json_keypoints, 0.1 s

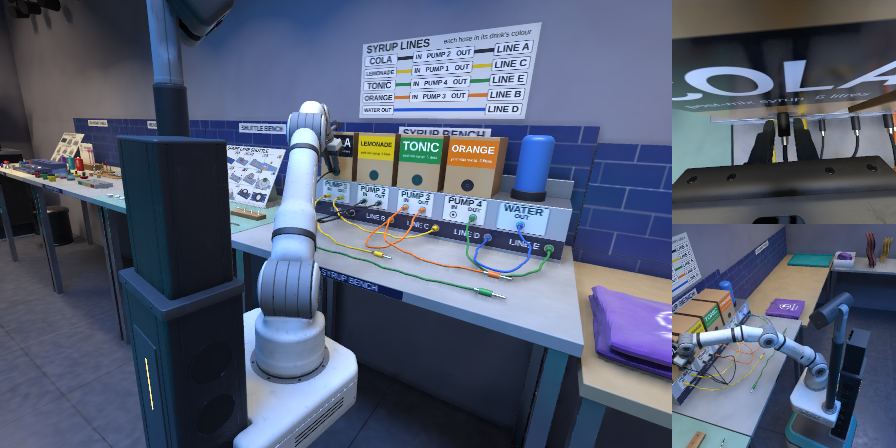R 655 432 214, 49 8 -87, 16 -99 0, 22. Base. Camera -331 -458 348, 72 64 -27, 67 -74 4
{"arm": {"points": [596.3, 422.9, 318.0, 651.2, 453.1, 213.5, 658.0, 411.1, 213.6]}, "base": [0.0, 0.0, 0.000]}

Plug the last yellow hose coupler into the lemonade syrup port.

{"arm": {"points": [591.7, 417.8, 334.8, 647.7, 446.0, 230.3, 653.0, 403.9, 230.4]}, "base": [-0.1, 0.0, 0.000]}
